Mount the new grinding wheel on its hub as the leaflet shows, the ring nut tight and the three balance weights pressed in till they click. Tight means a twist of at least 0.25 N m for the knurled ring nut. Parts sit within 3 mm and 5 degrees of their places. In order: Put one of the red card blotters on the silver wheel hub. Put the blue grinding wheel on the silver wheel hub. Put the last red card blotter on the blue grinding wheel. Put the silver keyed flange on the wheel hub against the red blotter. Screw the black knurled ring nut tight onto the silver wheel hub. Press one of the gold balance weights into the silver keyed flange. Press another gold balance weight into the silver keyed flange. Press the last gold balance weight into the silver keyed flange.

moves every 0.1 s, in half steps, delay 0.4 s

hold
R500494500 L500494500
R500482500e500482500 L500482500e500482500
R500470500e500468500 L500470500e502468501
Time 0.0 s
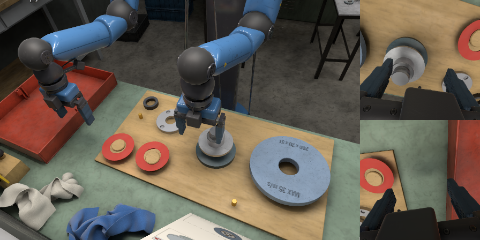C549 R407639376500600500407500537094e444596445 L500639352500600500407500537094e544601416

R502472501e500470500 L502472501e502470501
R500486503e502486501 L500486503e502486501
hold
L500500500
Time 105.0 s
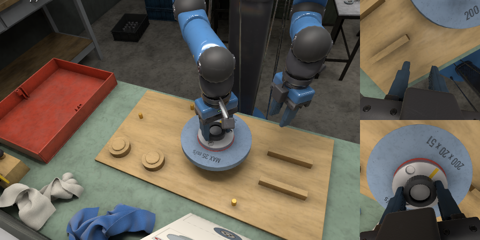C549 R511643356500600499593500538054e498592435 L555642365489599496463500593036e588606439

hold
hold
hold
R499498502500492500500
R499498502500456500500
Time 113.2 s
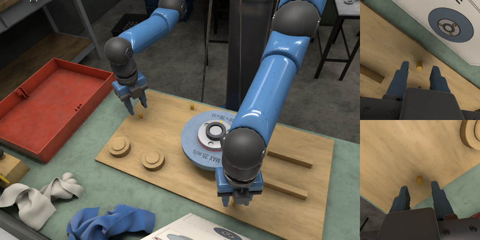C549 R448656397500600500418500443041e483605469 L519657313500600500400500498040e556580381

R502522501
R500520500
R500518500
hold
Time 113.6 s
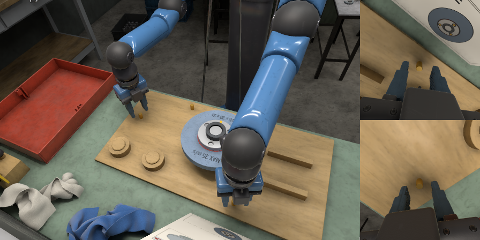C549 R448660397500600500418500443041e483605469 L519657313500600500400500498040e556580381

hold
R500500500500500500460
hold
hold
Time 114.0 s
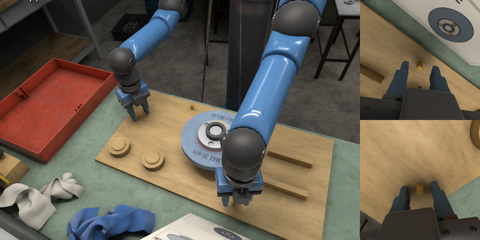C549 R448665397500600500418500443041e483605469 L519657313500600500400500498040e556580381

hold
hold
hold
hold
hold
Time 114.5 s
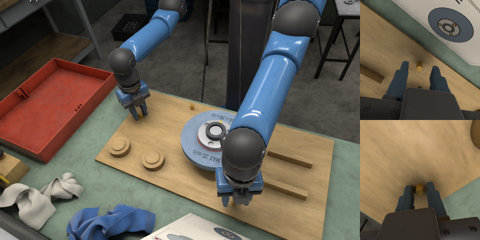C549 R448665397500600500418500443019e483605469 L519657313500600500400500498040e556580381

R500484500
R504468498
R520460490
R541458478
R565460465
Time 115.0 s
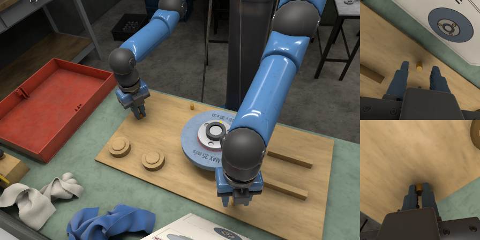C549 R448664397500600500418500443012e483605469 L519657313500600500400500498040e556580381

R582464455
R588466450
R586466449
R587466452
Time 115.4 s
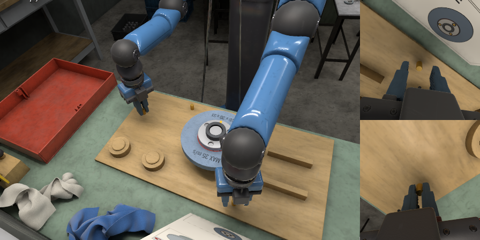C549 R454655393499600500418499443012e484605468 L519657313500600500400500498040e556580381

R587466452
R586468449
R586470449
R584470452
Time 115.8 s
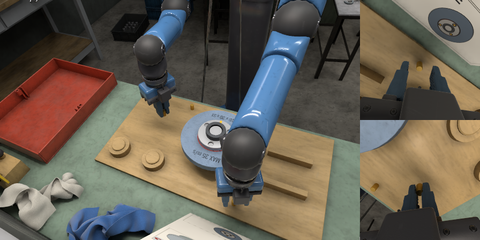C549 R474648383499600500418499443012e486603462 L519657313500600500400500498040e556580381

R578474457
R553490471
R528504485
R509508494
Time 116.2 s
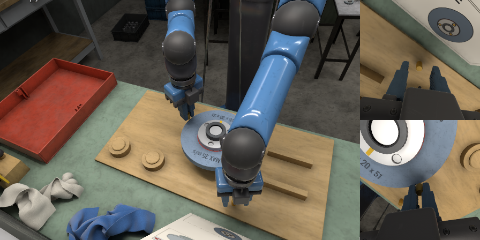C549 R493641372499600500418500443012e491600451 L519657313500600500400500498040e556580381

R501502498
hold
hold
R504502498
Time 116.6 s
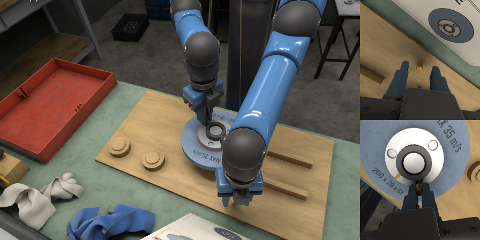C549 R504640366500600500418500443012e495597444 L519657313500600500400500498040e556580381

R507502497
R505504496
R501508498
R500510500
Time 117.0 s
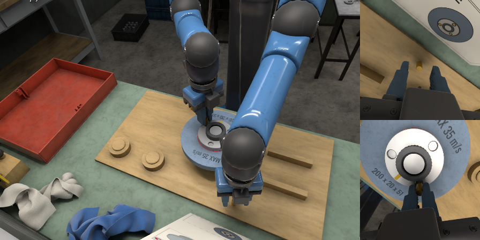C549 R504640366500600500418500443012e495597444 L519657313500600500400500498040e556580381

R502510501
R502510501
R500510500
R500508500
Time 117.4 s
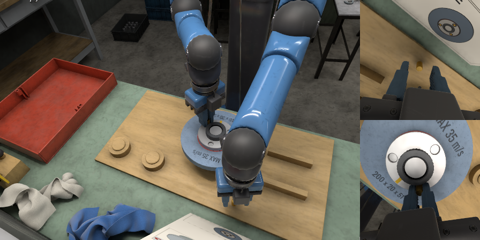C549 R505641365500600500418500443012e495597444 L519657313500600500400500498040e556580381

hold
hold
R503502500
R502496501
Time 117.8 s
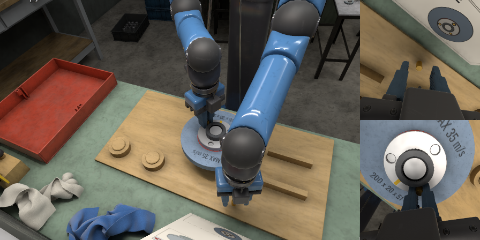C549 R504643365500600500418500443012e495597444 L519657313500600500400500498040e556580381

hold
hold
hold
R501502498
R501506498500500500519
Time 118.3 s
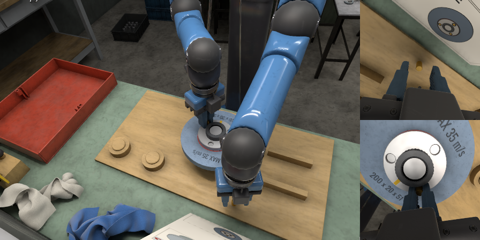C549 R504643365500600500418500443012e495597444 L519657313500600500400500498040e556580381

R501508498
hold
hold
hold
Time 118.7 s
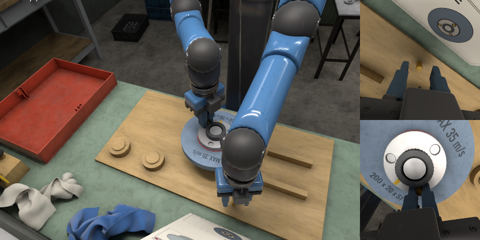C549 R504643365500600500418500443012e495597444 L519657313500600500400500498040e556580381

hold
R501500498 L502500501
R501480498 L502510501
R499458502500498500510 L500522500
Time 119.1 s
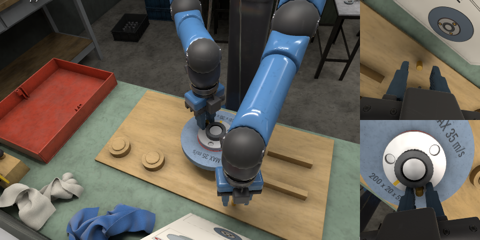C549 R504643365500600500418500443030e495597444 L519657313500600500400500498040e556580381

R495460521500484500500 L500524500
R490472542497468500500 L499522502
R485486565492450501500 L500520503
R483498582487436501500 L500516503500500500460
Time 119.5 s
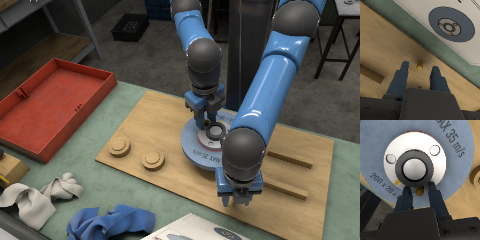C549 R504641365500600500418500443031e495597443 L519658313500600500400500498040e556580381

R480510589489432502500 L500508503
R480520586496434505500
R484540577506440505500
R486558567515450503500
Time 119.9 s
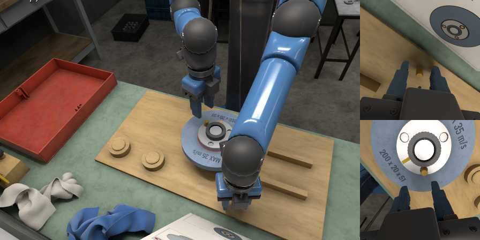C549 R502635373500600497434497425041e494600451 L519663313500600500400500498040e555577379

R490570552512462504500
R492570539506472502500
R493556527503480500500
R495538516500486500500
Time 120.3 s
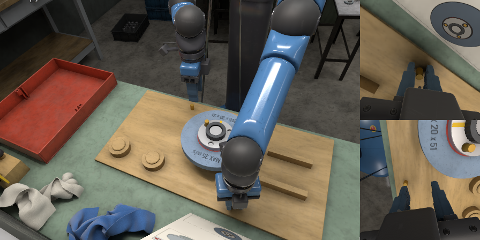C549 R498640392501600494478494403041e491605472 L519664314500600500400500498013e555576378

R499520509
hold
hold
hold
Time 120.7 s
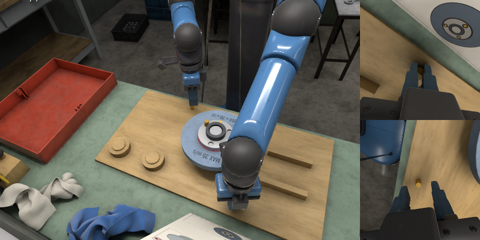C549 R496654401500600500502500400041e490606480 L519664313500600500400500498011e555576378

hold
L500488500
L499470502500502500500
L495450514500506500500
L491434530500512500500
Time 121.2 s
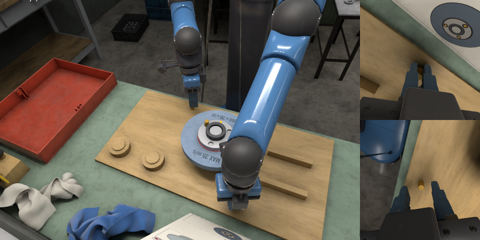C549 R496657403500600500505500400041e490606482 L519664313500600500400500498011e555576378

L484426550500520500500
L479424564501524498500
L473428574501528498500
L470440582503534500500
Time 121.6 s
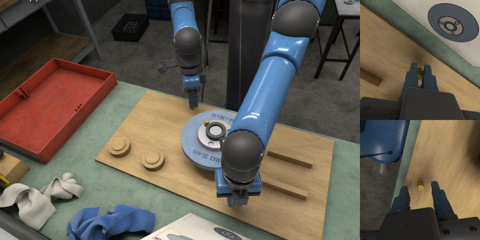C549 R496657402500600500505500400041e490606482 L518658314500600500400500501011e557581383

L468464588503536500500
L467488587501536498500
L476508564501526498500
L485518534502514501500
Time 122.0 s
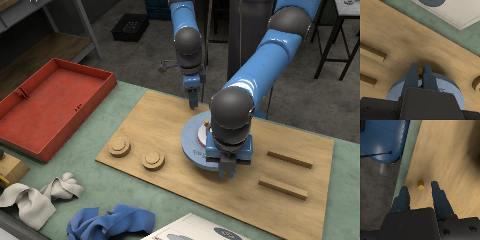C549 R496657402500600500505500400041e490606482 L514641327500600499402500518011e558590394

L493512513
L498504503
hold
L500500500
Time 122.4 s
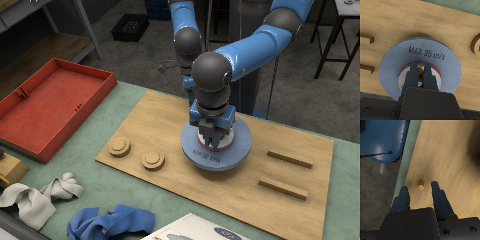C549 R496657402500600500505500400041e490606482 L507637345501600500409501542011e558595404

hold
L499502502
L497504500
L498508499
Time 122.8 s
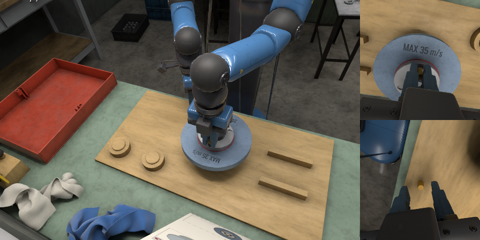C549 R496657402500600500505500400041e490606482 L506639346500600500410500544011e558595405

L498512499
L500512500
L500512500
L499512502
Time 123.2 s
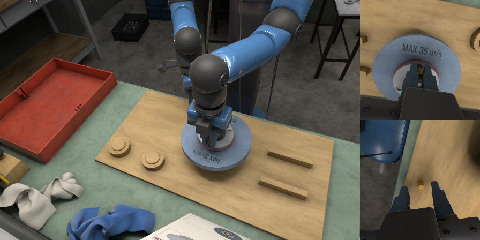C549 R496657402500600500505500400041e490606482 L506640346500600500410500544011e558595405

L497512500
L497514500500500500500
hold
hold
